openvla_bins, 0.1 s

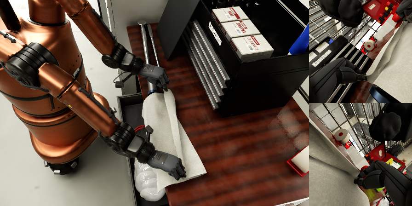R 82 215 693, 53 71 47, 71 -6 -70, 0, tips 12 36 104, 15 44 106, 5 38 53, -8 36 47. L 39 -52 843, 52 62 58, -80 12 58, 0, tips 11 -36 106, 15 -42 105, 5 -38 53, -8 -36 47. Camera 1417, 1 -60 -80

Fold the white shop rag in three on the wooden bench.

130 134 124 128 129 130 0 128 128 128 128 128 128 128 128 128 128 128 128 127 134 124 131 123 126 0 128 128 128 128 128 128 128 128 128 128 128 128
